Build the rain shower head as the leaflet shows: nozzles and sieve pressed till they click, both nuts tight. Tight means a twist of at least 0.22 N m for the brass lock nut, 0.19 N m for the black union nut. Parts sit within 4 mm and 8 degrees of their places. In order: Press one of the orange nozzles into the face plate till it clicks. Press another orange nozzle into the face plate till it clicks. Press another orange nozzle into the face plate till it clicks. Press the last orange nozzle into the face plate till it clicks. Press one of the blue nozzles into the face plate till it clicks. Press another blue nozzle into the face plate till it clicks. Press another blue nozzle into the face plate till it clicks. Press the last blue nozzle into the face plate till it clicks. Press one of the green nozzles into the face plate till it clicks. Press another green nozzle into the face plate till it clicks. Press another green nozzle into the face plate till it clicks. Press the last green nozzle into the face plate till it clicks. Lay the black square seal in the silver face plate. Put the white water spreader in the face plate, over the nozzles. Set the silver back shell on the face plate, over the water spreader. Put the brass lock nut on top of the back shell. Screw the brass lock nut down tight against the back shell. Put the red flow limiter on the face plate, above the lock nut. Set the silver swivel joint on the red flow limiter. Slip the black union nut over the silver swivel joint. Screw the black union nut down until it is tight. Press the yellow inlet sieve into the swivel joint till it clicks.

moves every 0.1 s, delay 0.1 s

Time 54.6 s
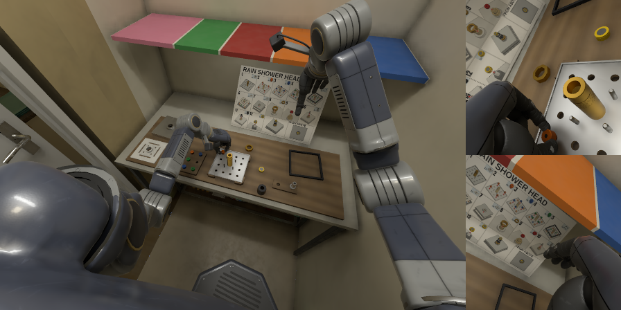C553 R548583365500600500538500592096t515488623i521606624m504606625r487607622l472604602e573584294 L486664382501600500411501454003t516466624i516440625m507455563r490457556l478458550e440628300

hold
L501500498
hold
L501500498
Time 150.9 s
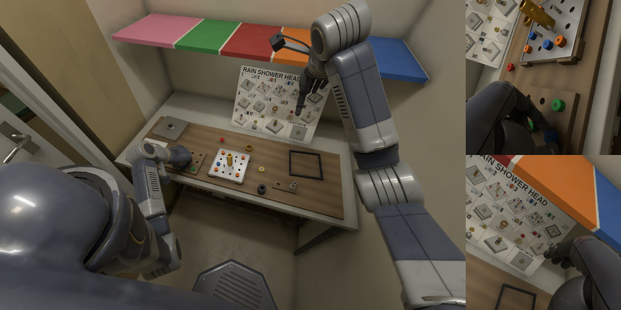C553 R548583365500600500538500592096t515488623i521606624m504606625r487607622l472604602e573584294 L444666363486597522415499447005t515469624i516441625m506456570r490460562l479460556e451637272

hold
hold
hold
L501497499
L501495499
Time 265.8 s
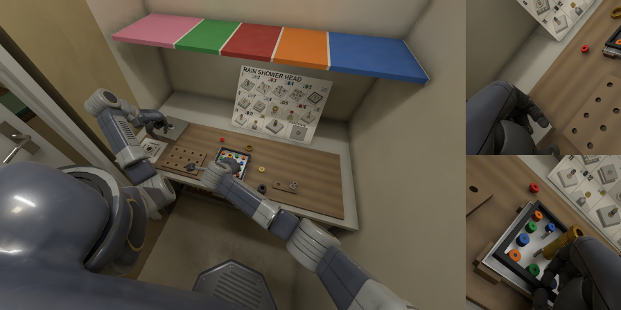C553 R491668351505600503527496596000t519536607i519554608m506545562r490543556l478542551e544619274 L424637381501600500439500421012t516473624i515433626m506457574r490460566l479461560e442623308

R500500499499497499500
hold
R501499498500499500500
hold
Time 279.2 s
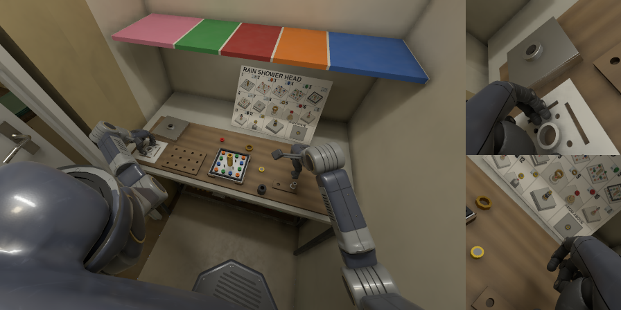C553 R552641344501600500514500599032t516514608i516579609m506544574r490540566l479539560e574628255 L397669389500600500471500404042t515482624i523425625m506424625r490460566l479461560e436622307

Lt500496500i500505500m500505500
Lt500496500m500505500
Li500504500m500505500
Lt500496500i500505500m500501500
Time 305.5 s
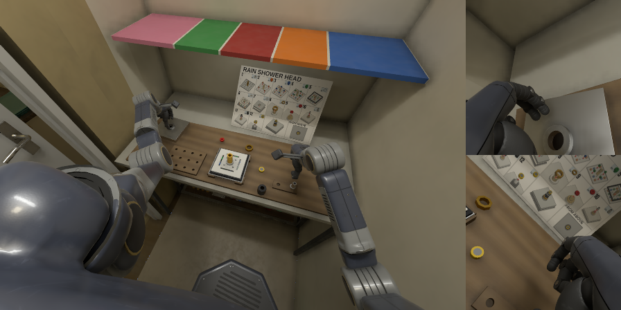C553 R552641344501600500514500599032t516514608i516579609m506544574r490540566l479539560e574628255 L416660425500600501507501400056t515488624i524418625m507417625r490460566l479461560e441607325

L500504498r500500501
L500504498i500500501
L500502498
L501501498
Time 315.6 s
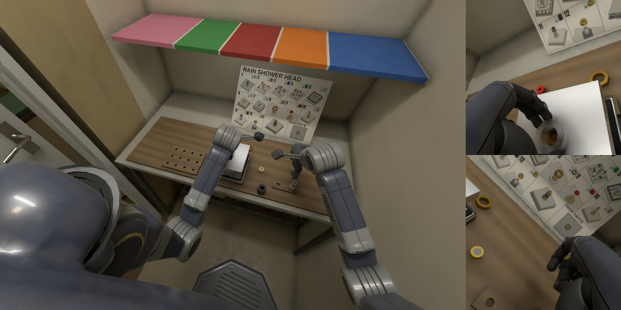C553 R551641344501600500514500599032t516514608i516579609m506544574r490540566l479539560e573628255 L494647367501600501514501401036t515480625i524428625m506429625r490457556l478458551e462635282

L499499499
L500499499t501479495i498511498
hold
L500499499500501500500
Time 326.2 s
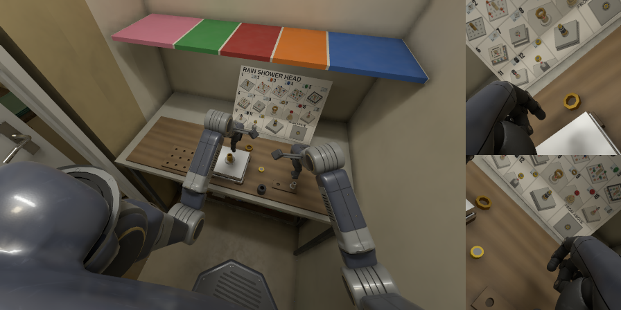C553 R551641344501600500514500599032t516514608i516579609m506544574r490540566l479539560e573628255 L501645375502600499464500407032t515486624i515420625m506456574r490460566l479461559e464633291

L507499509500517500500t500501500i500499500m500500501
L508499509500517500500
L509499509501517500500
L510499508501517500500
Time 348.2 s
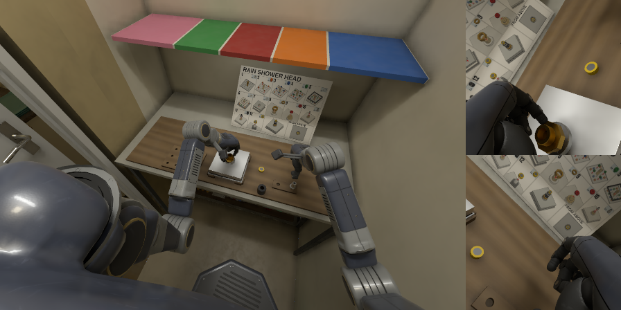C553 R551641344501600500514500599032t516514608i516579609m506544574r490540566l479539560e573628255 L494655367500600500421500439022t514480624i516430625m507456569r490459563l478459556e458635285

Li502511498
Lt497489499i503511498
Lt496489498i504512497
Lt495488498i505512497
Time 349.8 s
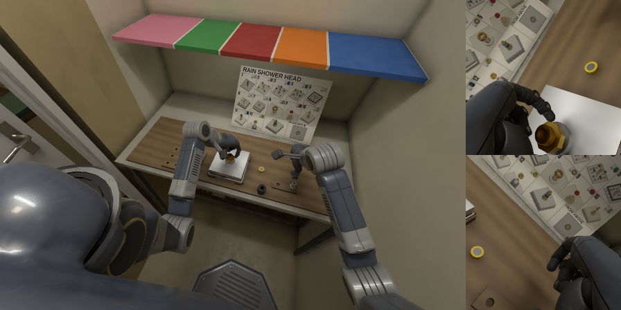C553 R551641344501600500514500599032t516514608i516579609m506544574r490540566l479539560e573628255 L494655367500600500421500439022t505480624i525430625m507456569r490459563l478459556e458635285

Lt507496499i493504499
Lt503490499i499511499
Lt502487498i501513498
Lt499489498
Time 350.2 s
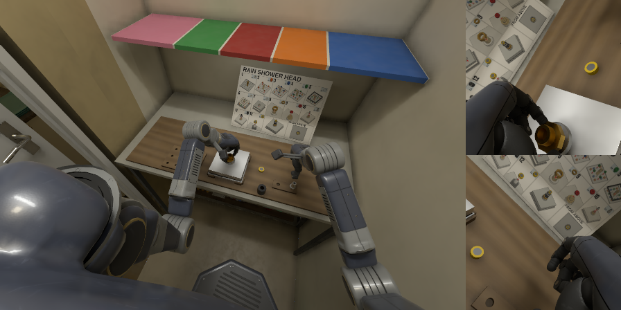C553 R551641344501600500514500599032t516514608i516579609m506544574r490540566l479539560e573628255 L494655367500600500421500439020t514479624i515431625m507456569r490459563l478459556e458635285

Lt497490498i502511497
Lt496489498i504511497
Lt495488498i505512497
Lt495487498i506513497
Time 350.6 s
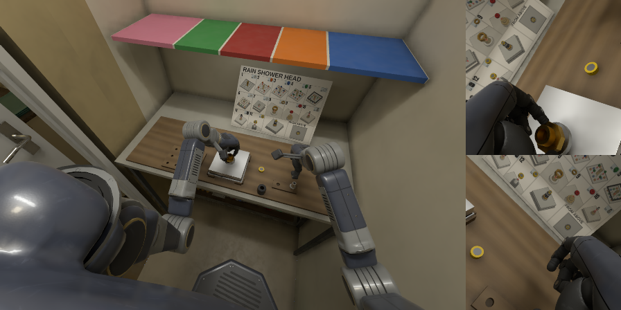C553 R551641344501600500514500599032t516514608i516579609m506544574r490540566l479539560e573628255 L494655367500600500421500439019t511478624i518432625m507456569r490459563l478459556e458635285

Lt495486498i505513497
Lt496486499i504514497
Lt498486499i502514497
Lt500487499i500514497
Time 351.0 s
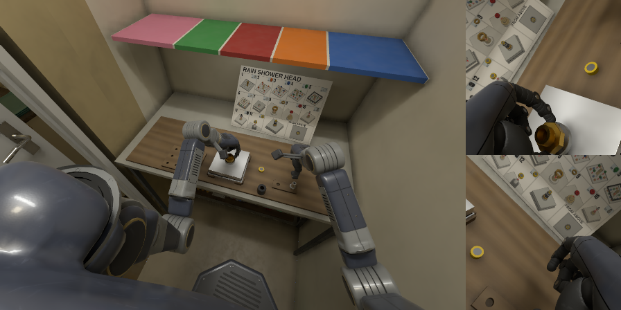C553 R551641344501600500514500599032t516514608i516579609m506544574r490540566l479539560e573628255 L494655367500600500421500439013t502474624i528436625m507456569r490459563l478459556e458635285

Lt496499500i502502500
Lt495502500i503499500
Lt496504500i502497500
Lt502506500i498495500
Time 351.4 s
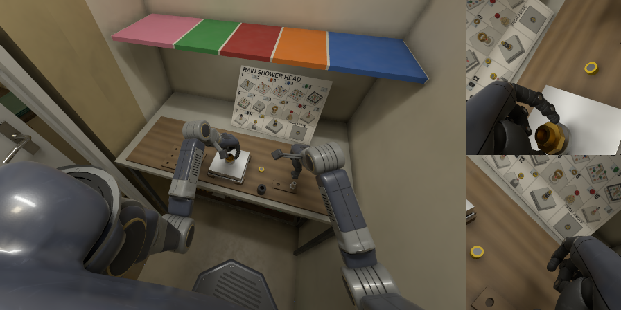C553 R551641345501600500514500599032t516514608i516579609m506544574r490540566l479539560e573628255 L494655367500600500421500439011t496473624i533437626m507456569r490459563l478459556e458635285

L500500499t510508500i490492500
Lt516508500i485493500
Lt515506500i485495500
Lt510499500i491502500
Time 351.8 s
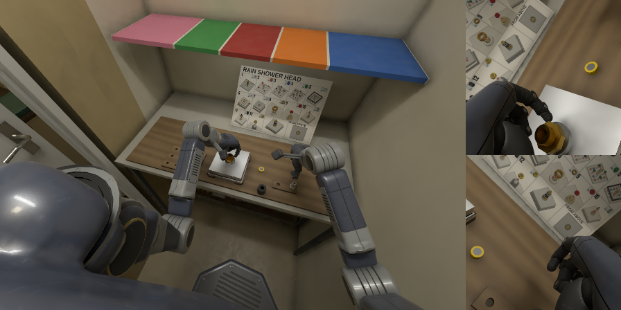C553 R551641344501600500514500599032t516514608i516579609m506544574r490540566l479539560e573628255 L494655367500600500421500439022t505480624i524429626m507456569r490459563l478459556e458635285

Lt505492499i497508499
Lt502487499i500513498
Lt499489498i502512497
Lt498490498
Lt497489498i503511497
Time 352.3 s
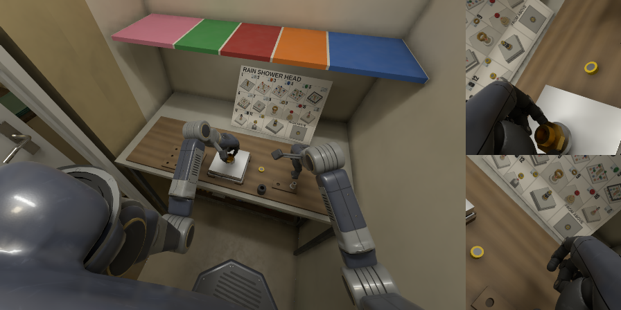C553 R551641344501600500514500599032t516514608i516579609m506544574r490540566l479539560e573628255 L494655367500600500421500439019t514478624i515432626m507456569r490459563l478459556e458635285

Lt496489498i504512497
Lt495488498i505512497
Lt495487498i506513497
Lt496486499i505514497
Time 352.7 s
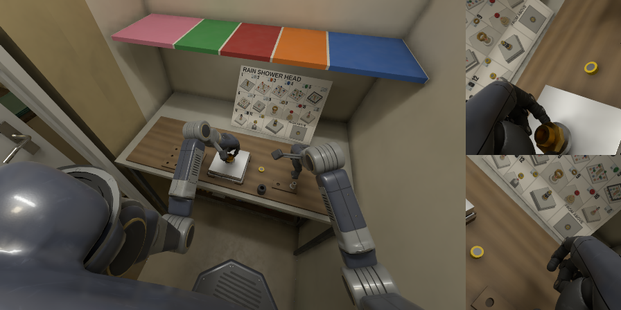C553 R551641344501600500514500599032t516514608i516579609m506544574r490540566l479539560e573628255 L494655367500600500421500439018t509477624i520432626m507456569r490459563l478459556e458635285

Lt497485499i503514497
Lt498486499i500514497
Lt496497500i503503500
Lt496501500i504500500
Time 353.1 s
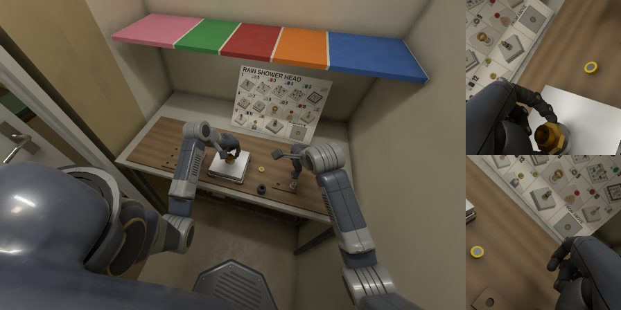C553 R551641344501600500514500599032t516514608i516579609m506544574r490540566l479539560e573628255 L494655367500600500421500439011t500472624i530437626m507456569r490459563l478459556e458635285

Lt496503500i504499500
Lt499504500i500497500
Lt506507500i493493500
Lt514508500i486492500
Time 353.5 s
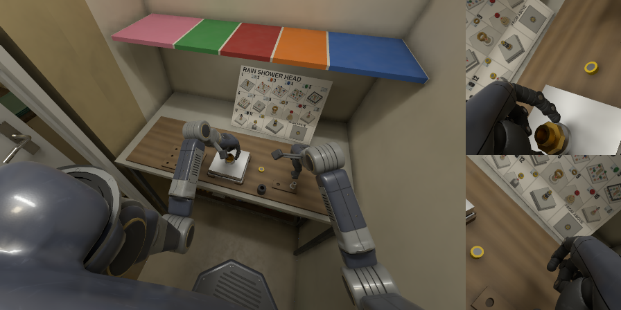C553 R551641344501600500514500599032t516514608i516579609m506544574r490540566l479539560e573628255 L494655367500600500421500439012t495474624i534437626m507456569r490459563l478459556e458635285

Lt517507500i484494500
Lt513502499i489499499
Lt506495499i495506499
Lt502489498i499511498
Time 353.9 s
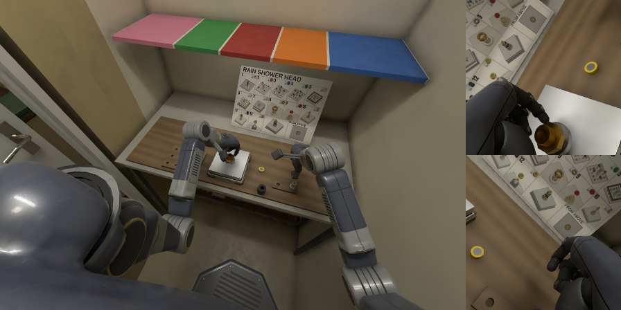C553 R551641344501600500514500599032t516514608i516579609m506544574r490540566l479539560e573628255 L494655367500600500421500439025t513482624i517428626m507456569r490459563l478459556e458635285

Lt501488499i500512498
Lt498489499i501511498
Lt497489499i503511498
Lt496489498i505511497
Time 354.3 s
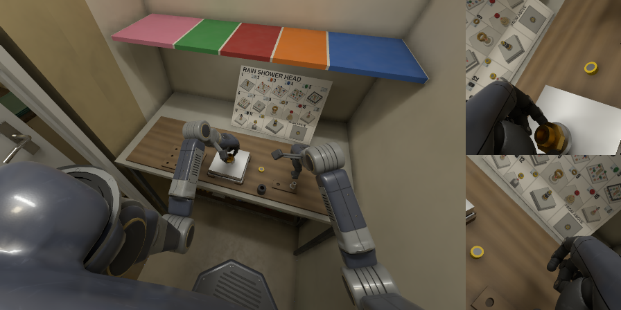C553 R551641344501600500514500599032t516514608i516579609m506544574r490540566l479539560e573628255 L494655367500600500421500439019t513478624i515432625m507456569r490459563l478459556e458635285

Lt495488498i505512497
Lt495487498i505513497
Lt496486498i505514497
Lt496485498i504514497
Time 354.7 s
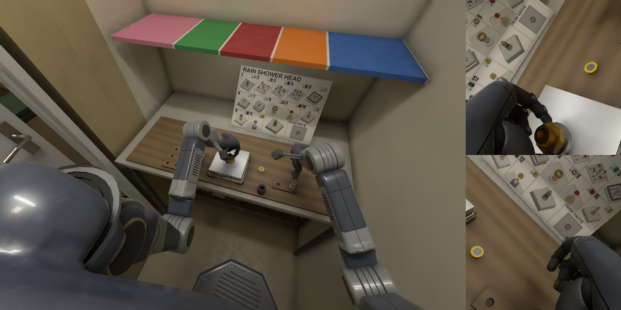C553 R551641344501600500514500599032t516514608i516579609m506544574r490540566l479539560e573628255 L494655367500600500421500439017t506476624i523433626m507456569r490459563l478459556e458635285

Lt498485499i502514497
Li499513497
Lt496499500i503501500
Lt495503500i504498500
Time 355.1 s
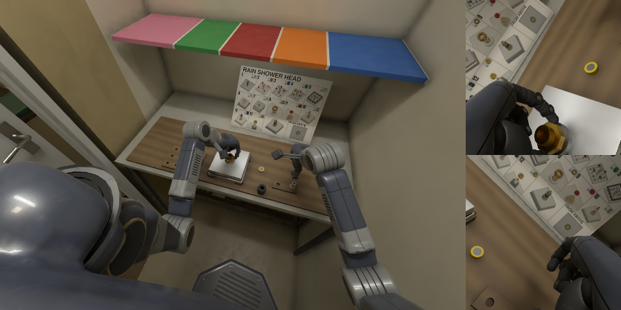C553 R551641345501600500514500599032t516514608i516579609m506544574r490540566l479539560e573628255 L494655367500600500421500439010t499472624i531438625m507456569r490459563l478459556e458635285

Lt497504500i502497500
Lt503507500i496494500
Lt512508500i489493500
Lt517508500i485493500
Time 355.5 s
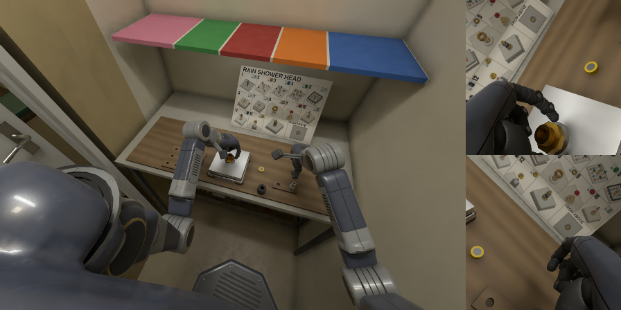C553 R551641344501600500514500599032t516514608i516579609m506544574r490540566l479539560e573628255 L494655367500600500421500439017t498477624i531433626m507456569r490459563l478459556e458635285

Lt515504500i487497500
Lt508498499i492503499
Lt503491499i497509499
Lt501487498i500513498
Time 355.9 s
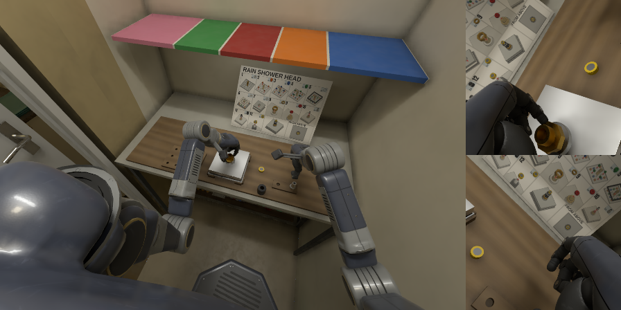C553 R551641344501600500514500599032t516514608i516579609m506544574r490540566l479539560e573628255 L494655367500600500421500439022t514480624i516430625m507456569r490459563l478459556e458635285

Lt499489499i502512498
Lt498490498
Lt497489498i504511497
Lt496488498i505512497
Lt494488498i505512497
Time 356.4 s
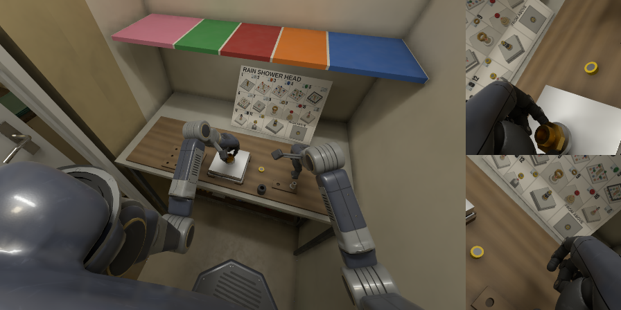C553 R551641344501600500514500599032t516514608i516579609m506544574r490540566l479539560e573628255 L494655367500600500421500439019t513478624i517432626m507456569r490459563l478459556e458635285

Lt495486499i505513497
Lt496486499i504514497
Lt497485499i502514497
Li500514497
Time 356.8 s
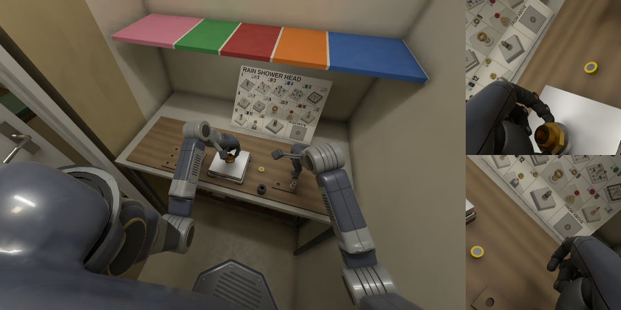C553 R551641344501600500514500599032t516514608i516579609m506544574r490540566l479539560e573628255 L494655367500600500421500439014t503475624i527435626m507456569r490459563l478459556e458635285

Lt497498500i503503500
Lt496502500i504500500
Lt496503500i503498500
Lt501505500i499495500
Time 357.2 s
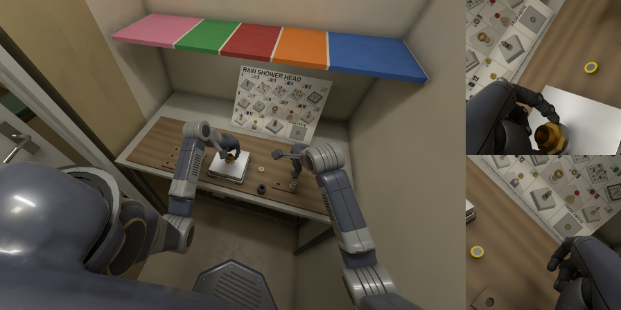C553 R551641345501600500514500599032t516514608i516579609m506544574r490540566l479539560e573628255 L494655367500600500421500439011t497473624i533438626m507456569r490459563l478459556e458635285

Lt508507500i492492500
Lt515508500i485492500
Lt516506500i485495500
Lt511501499i490501499
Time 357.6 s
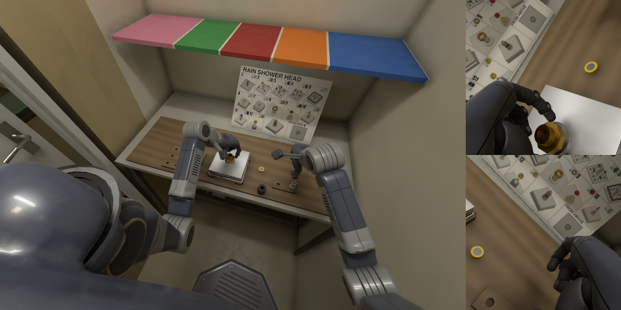C553 R551641344501600500514500599032t516514608i516579609m506544574r490540566l479539560e573628255 L494655367500600500421500439021t504479624i526430626m507456569r490459563l478459556e458635285

Lt505494499i496507499
Lt502488498i499512498
Lt499488499i501512498
Lt498489499
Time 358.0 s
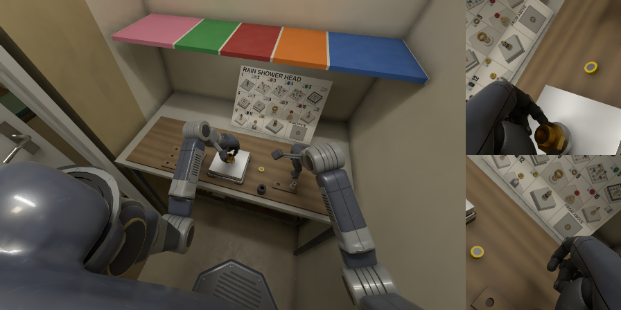C553 R551641344501600500514500599032t516514608i516579609m506544574r490540566l479539560e573628255 L494655367500600500421500439019t514478624i515432625m507456569r490459563l478459556e458635285

Lt497489498i503511497
Lt496489498i504512497
Lt495488498i505512497
Lt495487498i506513497
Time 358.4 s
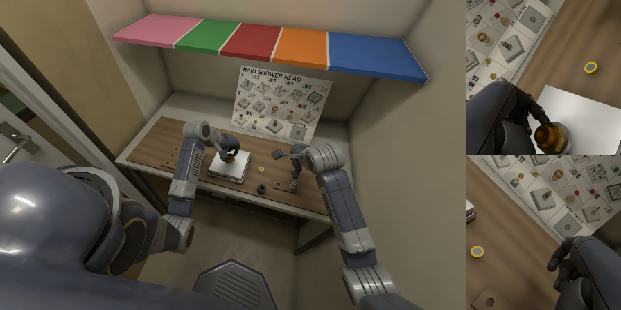C553 R551641345501600500514500599032t516514608i516579609m506544574r490540566l479539560e573628255 L494655367500600500421500439018t511478624i519432626m507456569r490459563l478459556e458635285

Lt495486498i505514497
Lt496485499i503514497
Li501514497
Lt496497500i503504500
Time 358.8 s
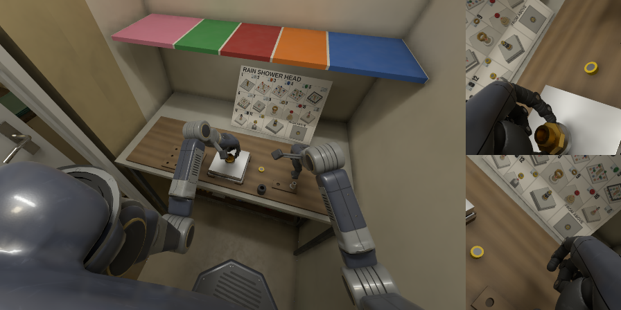C553 R551641344501600500514500599032t516514608i516579609m506544574r490540566l479539560e573628255 L494655367500600500421500439012t501473624i529436626m507456569r490459563l478459556e458635285

Lt496500500i503501500
Lt496502500i504498500
Lt498504500i501497500
Lt505507500i495494500
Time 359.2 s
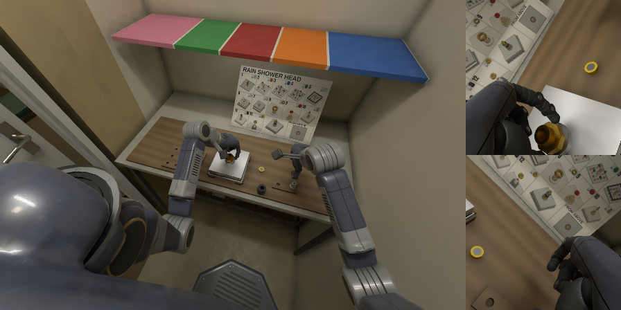C553 R551641344501600500514500599032t516514608i516579609m506544574r490540566l479539560e573628255 L494655367500600500421500439012t496473624i534436626m507456569r490459563l478459556e458635285

Lt513508500i488492500
L500500499t517507500i484493500
Lt513503499i487498499
Lt507497499i493505499
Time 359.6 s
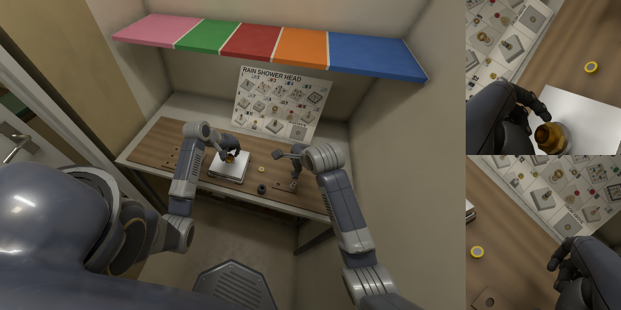C553 R551641344501600500514500599032t516514608i516579609m506544574r490540566l479539560e573628255 L494655367500600500421500439025t510482624i519428626m507456569r490459563l478459556e458635285

Lt503490499i499511498
Lt502487499i501512498
Lt499489499i502511498
Lt497490498
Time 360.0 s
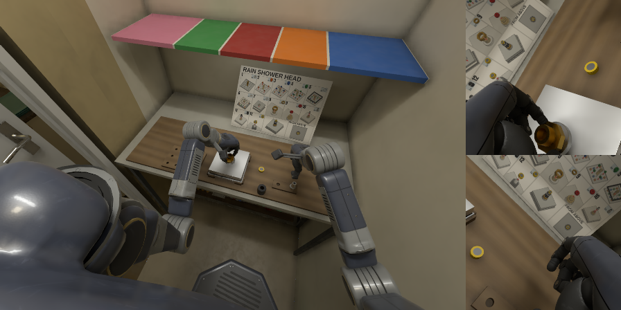C553 R551641344501600500514500599032t516514608i516579609m506544574r490540566l479539560e573628255 L494655367500600500421500439019t514478624i515432625m507456569r490459563l478459556e458635285

Lt496489498i503512498
Lt496489498i505512497
Lt495487498i506513497
Lt495486499i505513497
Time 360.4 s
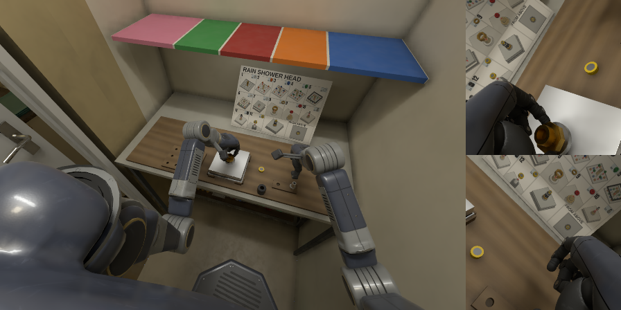C553 R551641345501600500514500599032t516514608i516579609m506544574r490540566l479539560e573628255 L494655367500600500421500439018t509478624i520433626m507456569r490459563l478459556e458635285

Lt496485499i504514497
Lt498485499i502514497
Lt500486499i500514497
Lt497499500i503502500
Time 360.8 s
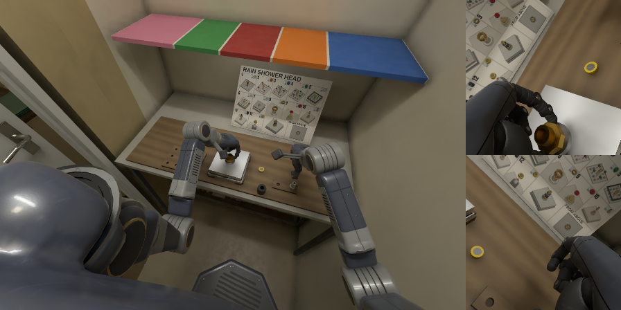C553 R552637341501600500514500599032t516514608i516579609m506544574r490540566l479539560e573624252 L495652364500600500421500439011t500472624i530437626m507456569r490459563l478459556e458632282

Lt496502500i504499500
Lt497504500i503498500
Lt502506500i498495500
Lt509508500i490492500
